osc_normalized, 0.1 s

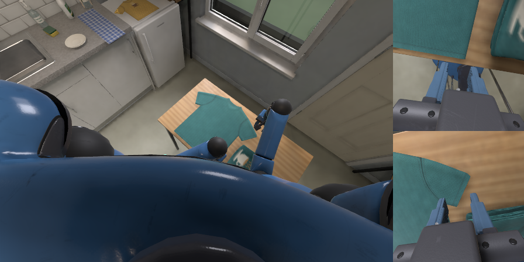R 467 -274 976, 6 -3 -100, -51 -86 0, 40. L 247 -44 975, 6 -4 -100, -51 -86 0, 36. Base. Camera 85 12 1709, 36 8 -93, 21 -98 0

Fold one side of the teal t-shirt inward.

[0.000, -0.001, -0.054, 0.000, 0.000, 0.000, 0.15, 0.001, 0.000, -0.053, 0.000, 0.000, 0.000, 0.24, 0.000, 0.000, 0.000]
